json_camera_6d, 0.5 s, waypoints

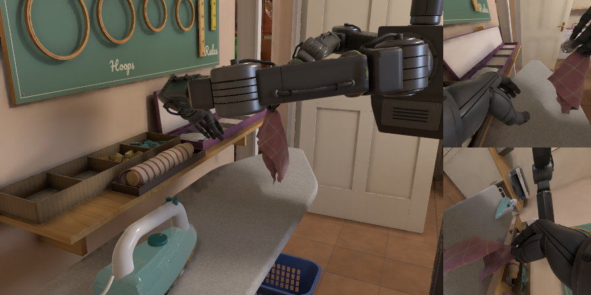R 147 -112 1088, -43 82 37, -52 11 -85, 0, tips 12 37 103, 17 47 106, 3 45 105, -11 41 102, -23 42 92. L -4 -36 1087, 59 76 26, 3 30 -95, 40, tips 13 -13 104, 17 -66 105, 3 -66 105, -11 -66 102, -23 -68 92. Base. Camera 1366, 0 -95 -30
{"right": {"position": [0.147, -0.112, 1.088], "rotation": [0.738, 0.558, -0.380, -0.519, 0.107, -0.848], "gripper": 0.000, "thumb": [0.012, 0.037, 0.103], "index": [0.017, 0.047, 0.106], "middle": [0.003, 0.045, 0.105], "ring": [-0.011, 0.041, 0.102], "little": [-0.023, 0.042, 0.092]}, "left": {"position": [-0.004, -0.036, 1.087], "rotation": [0.806, -0.572, -0.151, 0.035, 0.301, -0.953], "gripper": 0.040, "thumb": [0.013, -0.013, 0.104], "index": [0.017, -0.066, 0.105], "middle": [0.003, -0.066, 0.105], "ring": [-0.011, -0.066, 0.102], "little": [-0.023, -0.068, 0.092]}, "base": [0.000, 0.000, 0.000]}

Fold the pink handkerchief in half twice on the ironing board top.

{"right": {"position": [0.147, -0.112, 1.088], "rotation": [0.737, 0.558, -0.380, -0.519, 0.107, -0.848], "gripper": 0.000, "thumb": [0.015, 0.050, 0.096], "index": [0.017, 0.035, 0.101], "middle": [0.003, 0.041, 0.103], "ring": [-0.011, 0.041, 0.102], "little": [-0.023, 0.042, 0.092]}, "left": {"position": [0.009, -0.046, 1.103], "rotation": [0.804, -0.545, -0.235, -0.061, 0.318, -0.946], "gripper": 0.047, "thumb": [0.013, -0.010, 0.104], "index": [0.018, -0.069, 0.105], "middle": [0.003, -0.069, 0.105], "ring": [-0.011, -0.069, 0.102], "little": [-0.023, -0.071, 0.092]}, "base": [0.000, 0.000, 0.000]}
